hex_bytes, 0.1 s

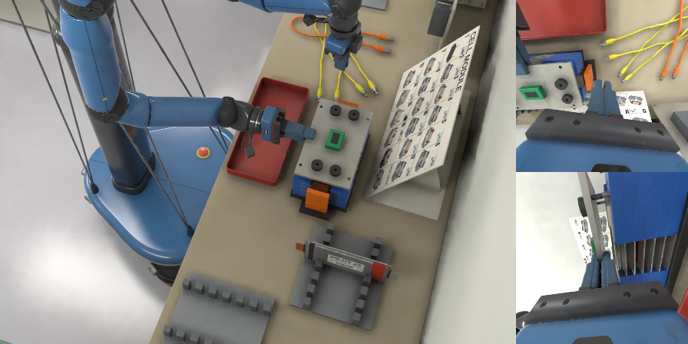R 107 1554 965, 95 1 -32, -1 100 0, 8. L 188 1479 1131, 4 100 -3, 55 0 83, 4. Base. Camera 1677, -1 87 48, 100 2 0

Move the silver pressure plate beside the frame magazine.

8037BC803800800800FEB800800800800800800ED0800800800
